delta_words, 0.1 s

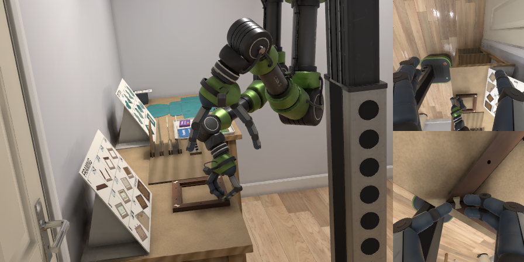R 19 677 1515, -8 100 1, -73 -7 68, 18, tips 0 -19 130, 12 16 131, -12 17 131. L 24 345 1065, -2 100 -2, -100 -2 8, 126, tips 0 75 145, 12 -74 147, -12 -74 147. Base. Camera 1502, -3 28 96, 99 11 0

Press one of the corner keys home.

R up 16 tipaway 1 close 1t500501500i500501500m500501500 L right 0 tipaway 0 B500500500
